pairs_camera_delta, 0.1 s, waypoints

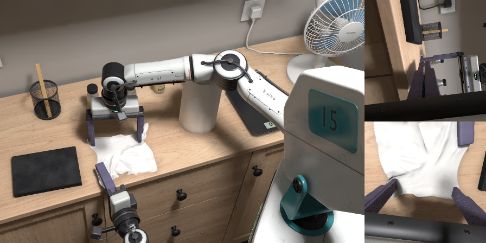R -199 53 1394, -8 65 75, -98 7 -17, 127. L -231 133 1307, -45 -67 59, 6 -68 -73, 2. Camera 1962, 9 -65 -76

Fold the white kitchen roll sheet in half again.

R: position x=+1 y=-2 z=+0 rotation rx=+0.2 ry=-0.3 rz=-0.3 grip=+1 | L: position x=+0 y=+1 z=-1 rotation rx=+0.1 ry=-0.4 rz=-0.5 grip=-2
